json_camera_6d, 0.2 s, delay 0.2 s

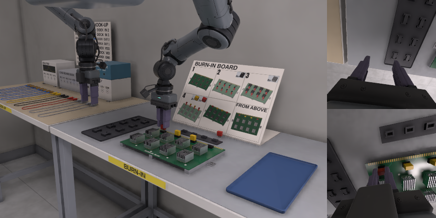R 0 57 1122, -2 96 26, 74 19 -65, 19. L -303 -38 1187, -1 97 26, 74 18 -65, 60. Base. Camera 403, 1 -96 -26
{"right": {"position": [0.000, 0.057, 1.122], "rotation": [0.675, -0.185, 0.714, 0.738, 0.190, -0.648], "gripper": 0.019}, "left": {"position": [-0.303, -0.038, 1.187], "rotation": [0.675, -0.187, 0.714, 0.738, 0.182, -0.650], "gripper": 0.060}, "base": [0.000, 0.000, 0.000]}

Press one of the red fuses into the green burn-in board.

{"right": {"position": [0.001, 0.064, 1.123], "rotation": [0.676, -0.185, 0.714, 0.737, 0.190, -0.648], "gripper": 0.000}, "left": {"position": [-0.303, -0.038, 1.187], "rotation": [0.675, -0.187, 0.714, 0.738, 0.183, -0.650], "gripper": 0.060}, "base": [0.000, 0.000, 0.000]}
